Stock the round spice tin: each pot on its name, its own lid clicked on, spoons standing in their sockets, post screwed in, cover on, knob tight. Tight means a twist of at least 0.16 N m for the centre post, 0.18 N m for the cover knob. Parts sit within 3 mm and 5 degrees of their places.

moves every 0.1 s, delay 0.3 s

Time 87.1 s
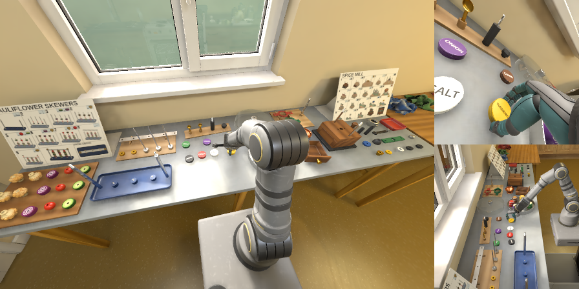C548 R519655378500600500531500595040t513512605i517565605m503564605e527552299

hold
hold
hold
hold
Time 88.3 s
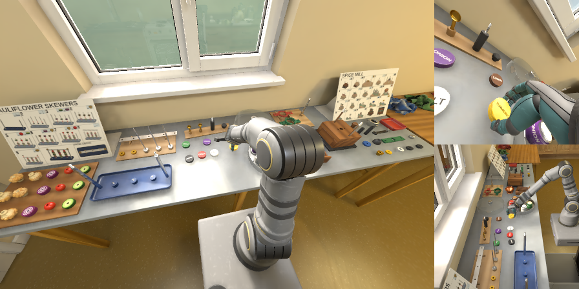C549 R524641376500600501537499593038t513513605i519564606m504563605e529548288

R566490492500520500500
R567492492500520500500
R567493492500521500500
R567493492500520500500
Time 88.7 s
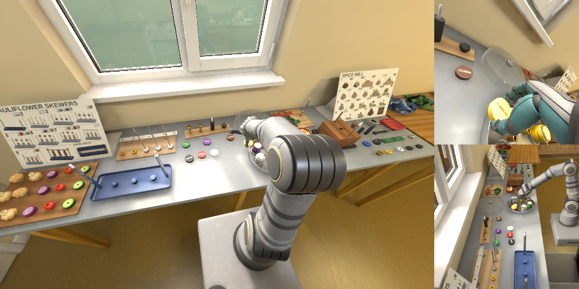C548 R545635375500600500556500583038t513513605i519564606m504563605e532547284

R567494492500520499500
R566494492500519499500t503526493i498484496
R562496492500516499500
R556499493499513500500
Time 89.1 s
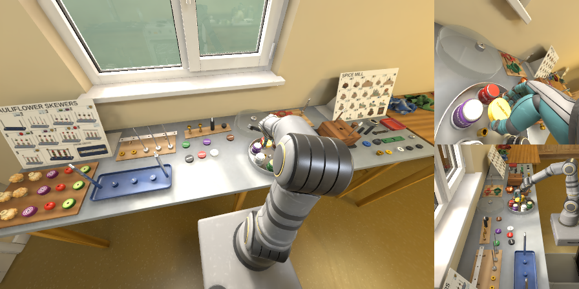C548 R567633372499600500574500568038t513513605i519564606m504563605e535547285

R541504495500509500500
R525509497
R511511499500502499500
R504509500
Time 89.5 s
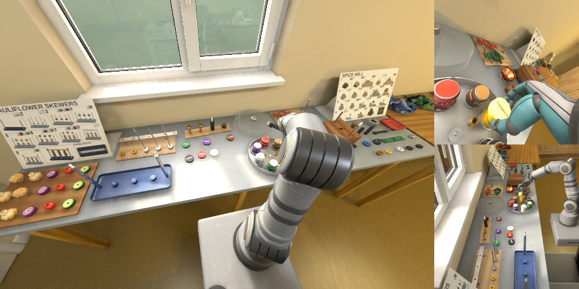C548 R587632369499600500584501554038t514513604i517565605m504563605e538549289

R501506500
R500504500
hold
hold
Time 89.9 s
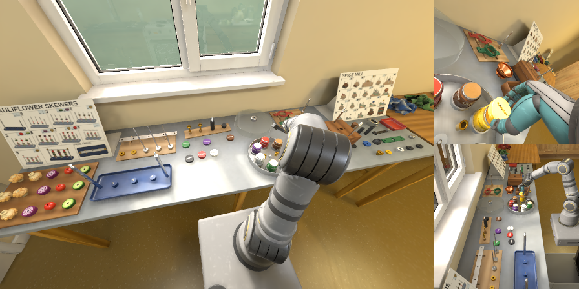C548 R590635369500600500585500553038t515513604i517565605m504563605e539549291

Rt501525494m500490497
hold
hold
R500504500
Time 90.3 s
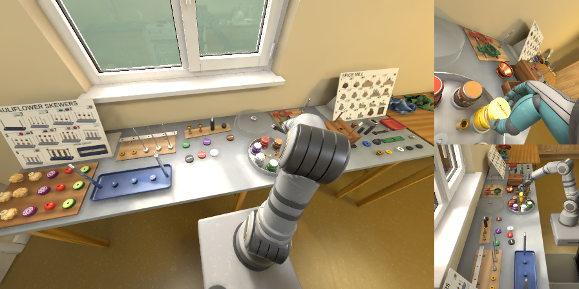C548 R590636369500600500585500553038t515513604i517565605m504563605e539549291

R500509499
R500512499
R500511499t500525494
R500510500
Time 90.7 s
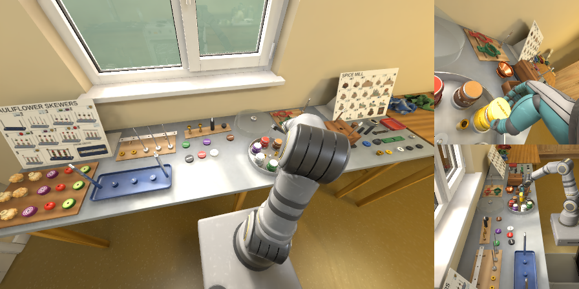C548 R589638368500600500585500553038t515513605i517565605m503563605e539550292

R500509500
R500507500
hold
hold
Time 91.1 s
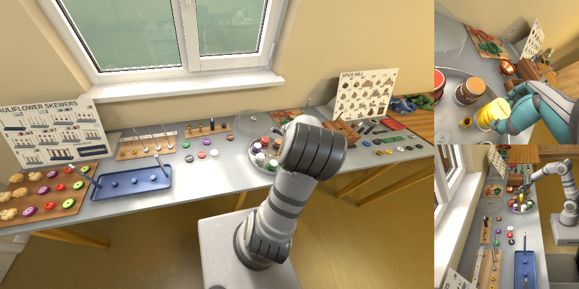C548 R590640368500600500585500553038t514513605i517565605m503563605e540550294

hold
R500500501500500500500
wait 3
Rt500525494i500484497
hold
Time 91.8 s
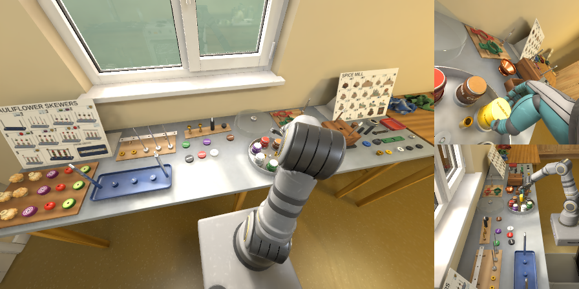C548 R589641369500600501585499553038t514513605i517564605m503563605e539550294

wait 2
R500502500t500518497i500489498m501493498
R500503500t500505500i500497500m500498500
R500504500499501501500t500499500i500501500m500501500
Rt500499500i500502500m500502500
R500503500t500499500i500502500m500502500
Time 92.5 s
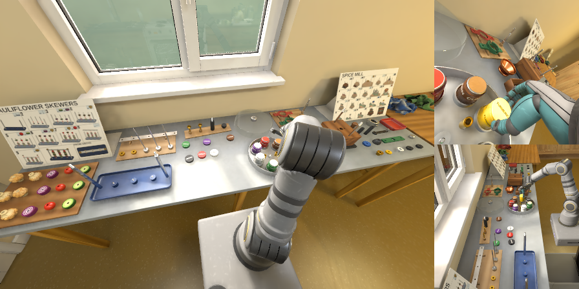C548 R590641368501600501585499553039t513512605i517565605m503563605e539550294

R500500500t500498500i500502500m500502500
R500490500t500494500i500506500m500507500
R498481501500499500500t500493500i500508500m500508500
R489473506500497500500t500496500i500505500
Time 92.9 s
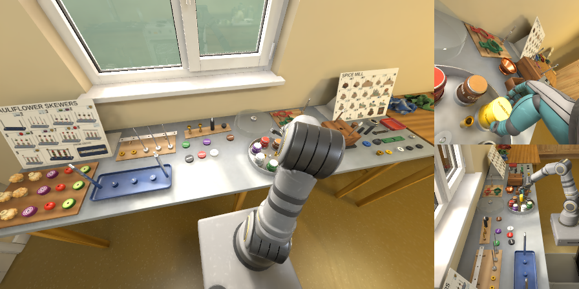C548 R589642368500600500585500552044t513510605i517567605m503565605e540551294

R477472512500494500500
R462479520500490500500
R449489526500486500500
R441499529500484500500
